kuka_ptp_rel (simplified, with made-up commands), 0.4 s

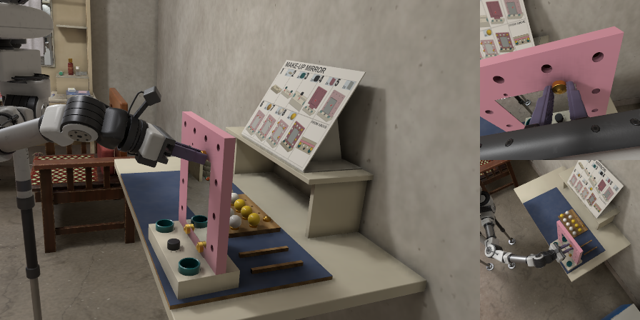R joints 85 85 -67 70 -53 59 -50, 806 -397 273, 84 43 -35, 45 -89 0, 21. Torso joints 550. Base. Camera 909 -1170 501, -2 96 -28, 100 4 7

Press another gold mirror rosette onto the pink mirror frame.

PTP_REL {A1 -1.03, A2 0.23, A3 -0.13, A4 -0.61, A5 -0.21, A6 -0.46, A7 0.21}
GRIP(13.4)
